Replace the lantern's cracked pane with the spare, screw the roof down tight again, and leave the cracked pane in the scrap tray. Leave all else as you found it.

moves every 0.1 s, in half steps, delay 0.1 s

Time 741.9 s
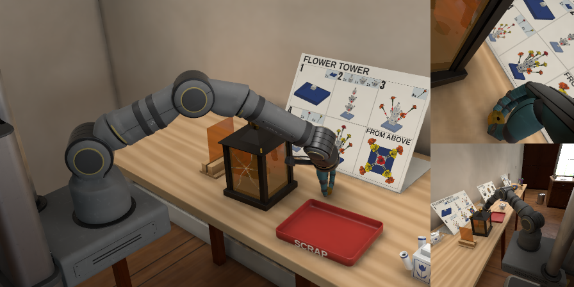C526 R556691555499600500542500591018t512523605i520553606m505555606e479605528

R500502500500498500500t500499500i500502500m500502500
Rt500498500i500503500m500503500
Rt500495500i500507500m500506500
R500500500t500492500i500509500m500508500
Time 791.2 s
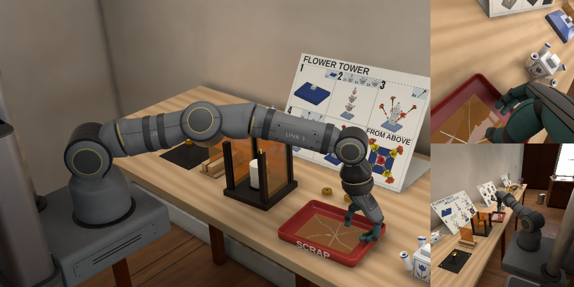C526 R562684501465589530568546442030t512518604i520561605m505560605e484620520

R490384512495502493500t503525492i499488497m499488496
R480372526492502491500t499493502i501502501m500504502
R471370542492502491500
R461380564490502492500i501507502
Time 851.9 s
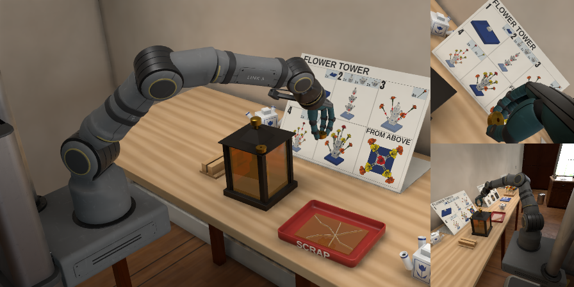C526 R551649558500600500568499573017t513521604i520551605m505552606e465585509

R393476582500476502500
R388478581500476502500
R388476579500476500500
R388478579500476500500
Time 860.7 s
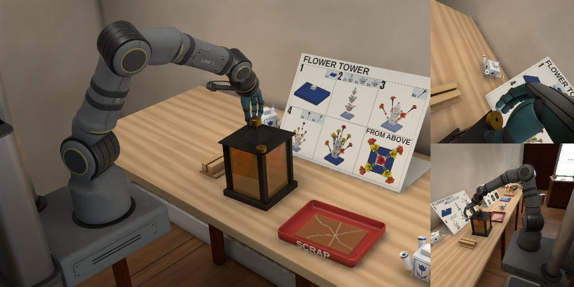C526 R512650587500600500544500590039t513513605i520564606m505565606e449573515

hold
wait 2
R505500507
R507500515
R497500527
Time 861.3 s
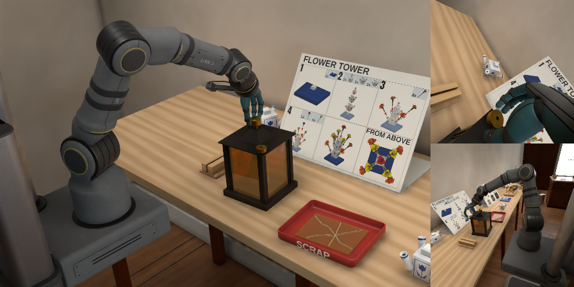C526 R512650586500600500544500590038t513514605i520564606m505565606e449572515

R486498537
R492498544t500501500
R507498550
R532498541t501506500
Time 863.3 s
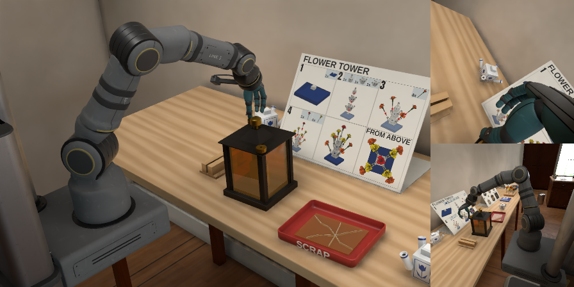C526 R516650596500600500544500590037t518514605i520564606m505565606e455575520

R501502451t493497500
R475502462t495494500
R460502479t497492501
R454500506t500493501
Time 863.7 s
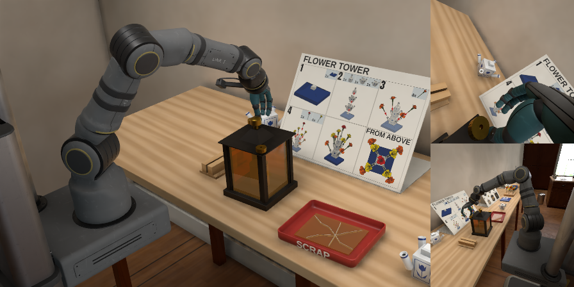C526 R518650589500600500544500590033t510518604i520564606m505565606e454575517

R462498529t503496501
R481498544
R502500548t507503500
R527498538t506507500
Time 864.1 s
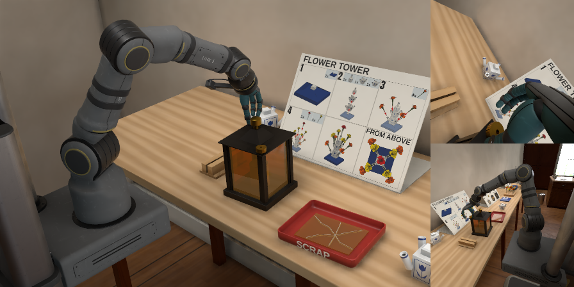C526 R511650592500600500544500590045t508506604i520564606m505565606e450573518

R546498520t503510500
R550496493t499510500
R545496470t496508499
R529498446t494504499
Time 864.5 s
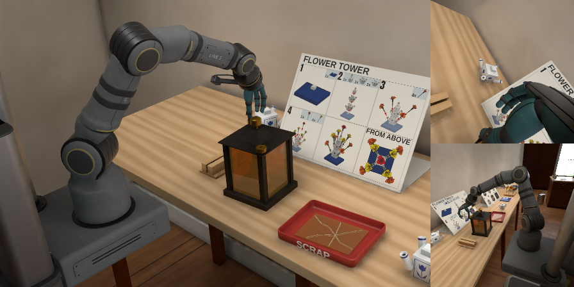C526 R516650596500600500544500590037t519514605i520564606m505565606e455575521

R505500436t495500500e488496457
R471500450t497497500
R446500473t499496501
R450500493
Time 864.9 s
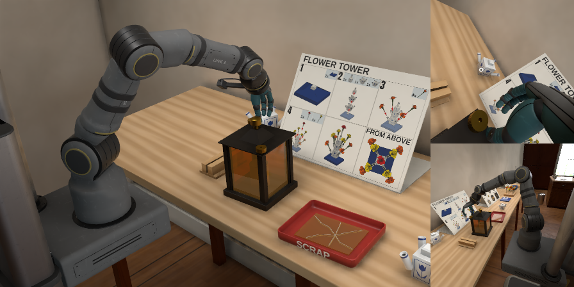C526 R518650587500600500544500590034t512517604i520564606m505565606e454575515

R469502499
R490502500500500502500t501499500
hold
hold
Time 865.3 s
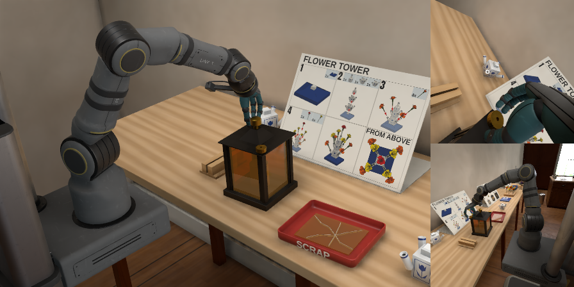C526 R512650586500600500544500590037t512514605i520564606m505565606e449572514

hold
R508500509
R511500516
R501500530
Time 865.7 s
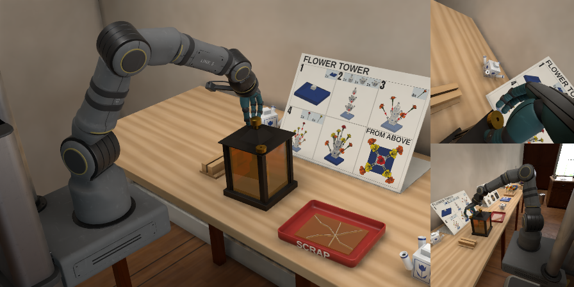C526 R512650587500600500544500590038t513514605i520564606m505565606e449573514

R489500539
R490500546
R504500548t501504500
R527502536t500506500
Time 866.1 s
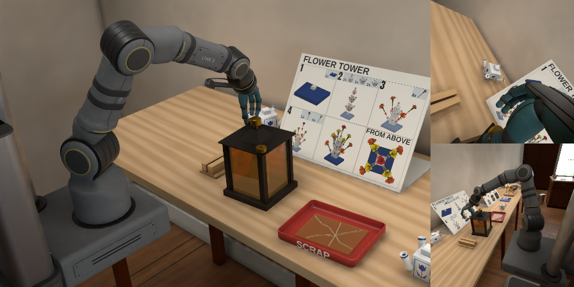C526 R511650593499600500544500590042t513509605i520564606m505565606e450573517

R544502519t499507500
R545502492
R539502471t497502499
R519504458t497500499
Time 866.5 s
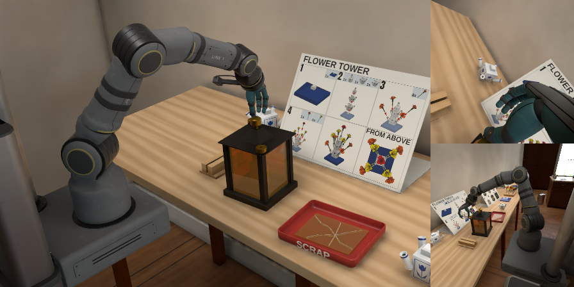C526 R517651596499600500544500590034t515518605i520564606m505565606e455576520

R498504452t497497500
R475504462t498495500
R457502477t500493501
R454498506t502493501
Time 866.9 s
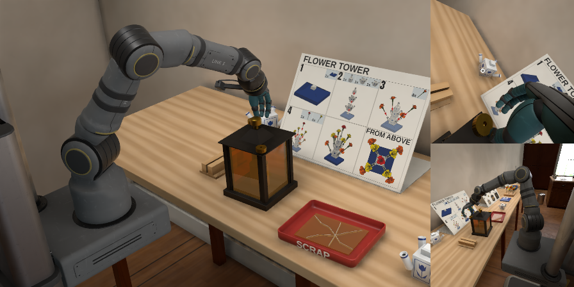C526 R517651589500600500544500590034t509518604i520564606m505565606e454575516

R460496525t504495501
R464496529
R474496515t506502500
R496500489t503504500
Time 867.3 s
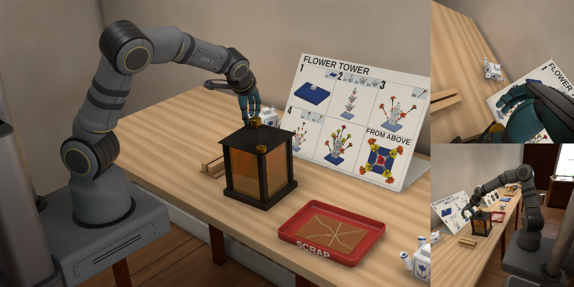C526 R510651592500600500544500590042t512510605i520564606m505565606e450573517

R520500466t500503500
R526502465
hold
Rt500501500
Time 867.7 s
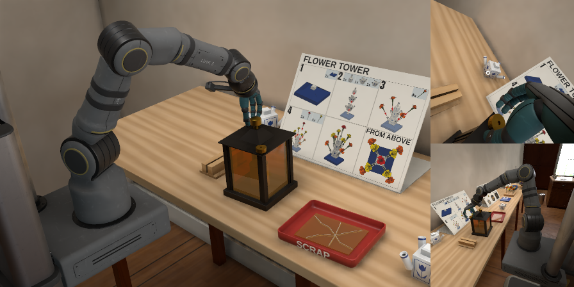C526 R512651587500600500544500590038t513513605i520564606m505565606e449573515

Rt500501500
R502500500
hold
Rt500506500i500494500m500494500
Rt500511500i500488500m500488500
R500498498t500503499i500498499m500498499
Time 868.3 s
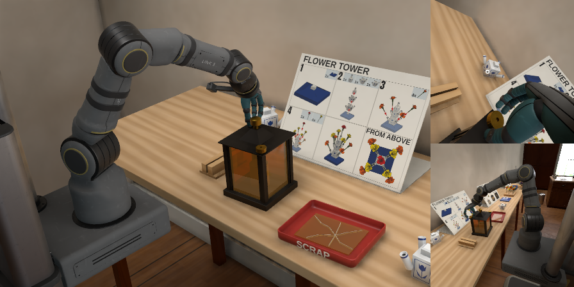C526 R512651587500600500544500590032t513517605i520561606m505561606e450573515

Rt500509498i499496499m500496498
Rt501515496i499495498m500495497
Rt502519494i499491498m500492497
hold
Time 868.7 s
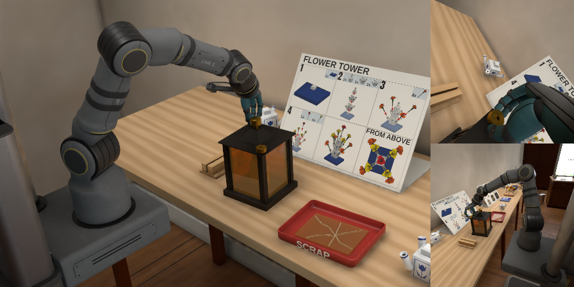C526 R512651586500600500544500590019t513523604i520555605m505554603e449573514

Rt502518495i499492498m500494499
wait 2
R501500504500510500500t501518494m500495498
R500502502500530500500
R500502502498552500500
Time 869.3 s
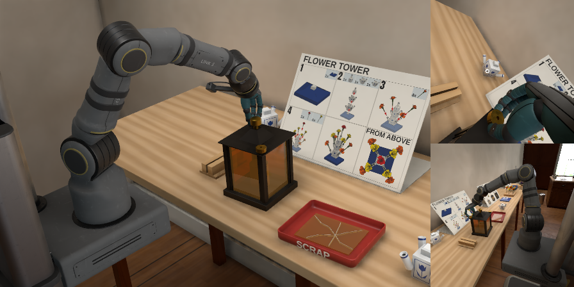C526 R512651586499600500546500589017t513523604i520554605m505553604e449573515

R500502502498572500500
R500500502500584500500
R500500502502588498500
R502498502502584498500t505517494
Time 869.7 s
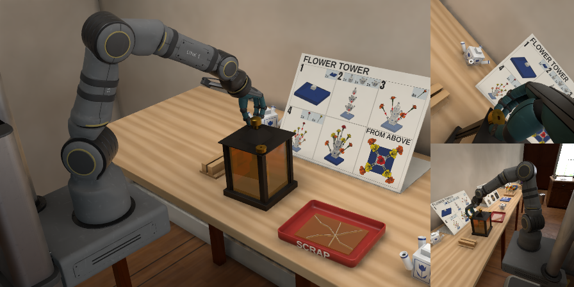C526 R512651586499600499577501564017t511524604i520554605m505553604e441568524

R502498502500580498500
R504498501500578498500
R504498501500578498500
R504498501500578498500
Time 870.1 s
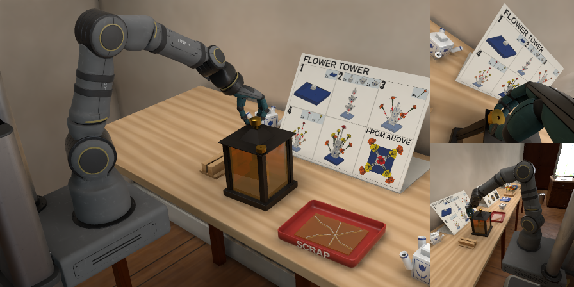C526 R511651586499600500597501523017t511524604i520555605m505554604e436568530

R505498503500578498500
R505498503500578498500
R505498503500578498500
R505498503500578498500
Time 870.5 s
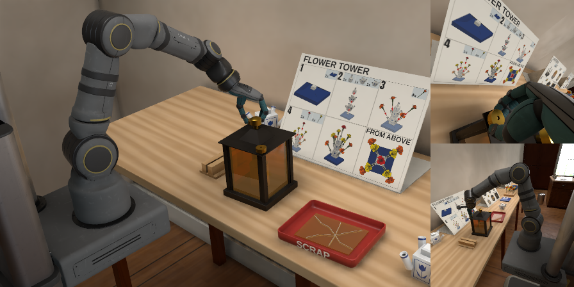C526 R511651586499600500598501479017t511524604i520554605m505553604e438569535

R505498503500578498500t506518495e541528539
R505498503500578500500
R504498501500578500500
R502498502500578500500
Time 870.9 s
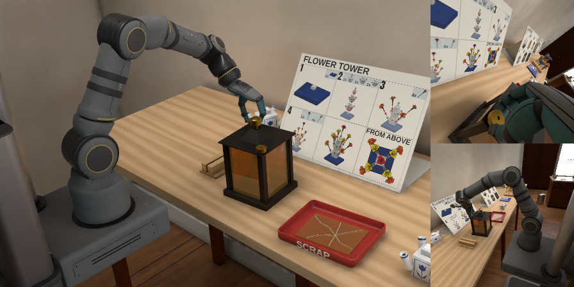C526 R511651587500600500580500439017t511524604i520554605m505554604e444573542

R502498502498578500500
R504498499500578500500
R504498499500576500500
R504498499500576498500
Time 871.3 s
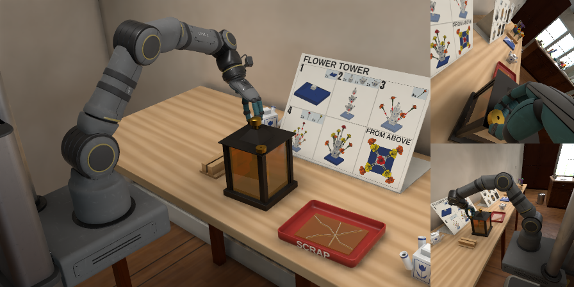C526 R511651587500600500546501411017t511524604i520555605m505554604e450580549

R504498499498578498500t507517494i499492497m500493497
R502498500498578500500
R502498500500568500500
R504498499500554500500
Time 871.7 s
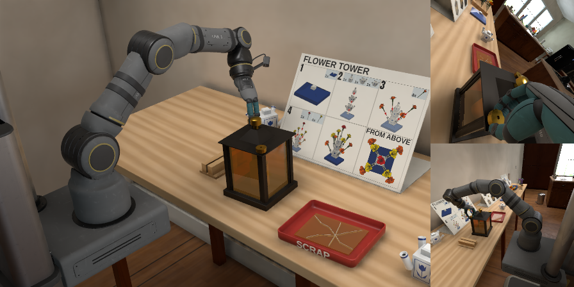C526 R511651587500600500504500400017t511525604i520555605m505554604e456588555

R504498499500536500500
Rt508516495i498491498
hold
R502500500500500500500
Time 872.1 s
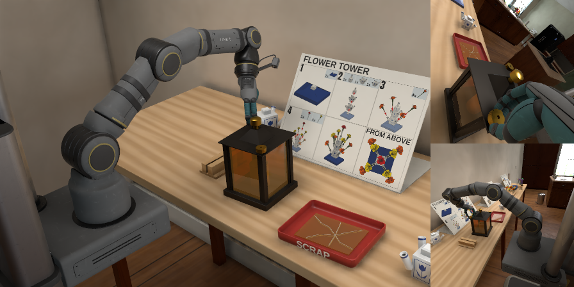C526 R511651588500600500485500401017t511525604i520555605m505555604e459593557

Rt509516494i498491497
hold
hold
hold
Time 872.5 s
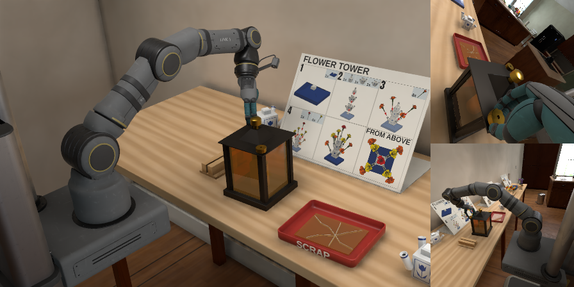C526 R511651587500600500486500401017t511525604i520555605m505555604e459593558

Rt508514496i499492498
Rt503506499i499497499m500497499
Rt500499500i500501500m500501500
Rt500499500
Rt501499500i500502500m500502500
Rt501498500i500502500m500502500
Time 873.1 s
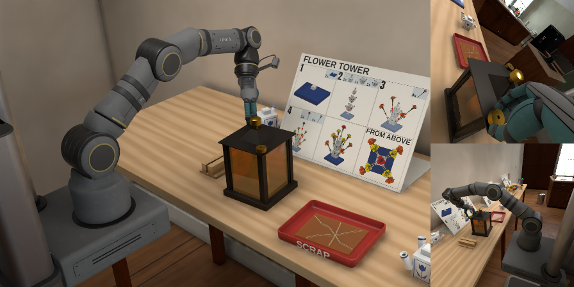C526 R511651588500600500485500401021t511523604i520557605m506556604e459593558

Rt501495500i500505500m500504500
R500498498t501492500i500507500m500508500
Ri500505500m500506500
hold
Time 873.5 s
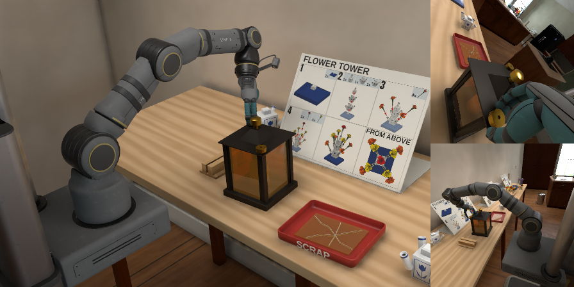C526 R511651588500600500485500401032t512517604i520563605m506562604e460594558

Rm500501501
R500478498500498500500
R497450496500494500500i500501500
R483420487500484500500
R466404478500470500500t501499501
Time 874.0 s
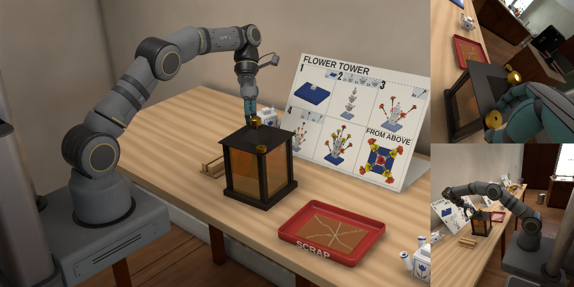C526 R511648587500600500486500401037t512515604i520564605m506565605e459592557

R445398463500458500500
R430400449500452500500
R421410441500452500500
R416422438500454500500
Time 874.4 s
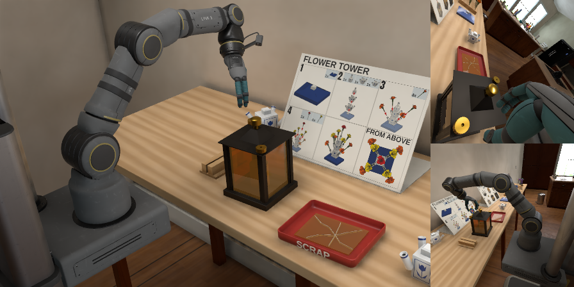C526 R503632582500600500506500400038t513514605i520565605m506565605e448579549

R425438446500460500500
R440454458500468500500
R463474474498480500500
R481488487498490502500
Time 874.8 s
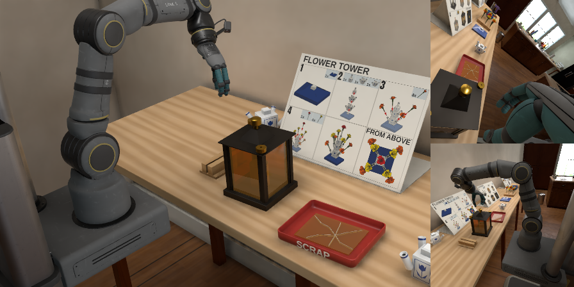C526 R491621573501600501530500405038t513514605i520565605m506565605e432568535

hold
hold
hold
R502500500500500500500
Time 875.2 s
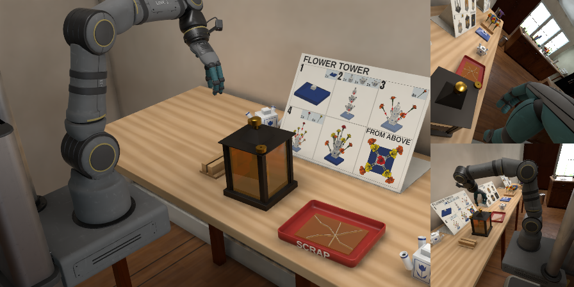C526 R488619571500600500535500406038t513514605i520565605m506565605e430567533

hold
hold
hold
hold
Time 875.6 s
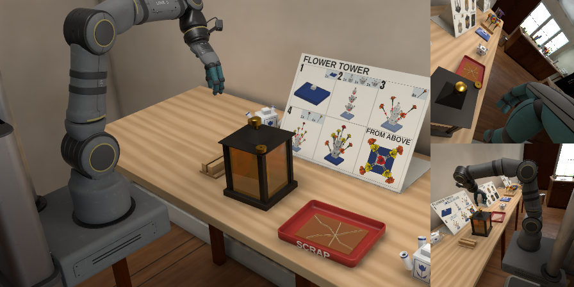C526 R488619571500600500535500406038t513514605i520565605m506565605e430567533

hold
hold
hold
hold
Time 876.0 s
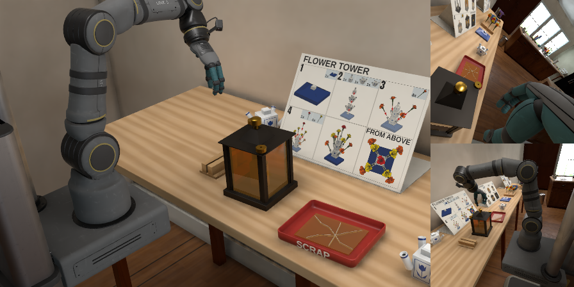C526 R488619571500600500535500406038t513514605i520565605m506565605e430567533

done
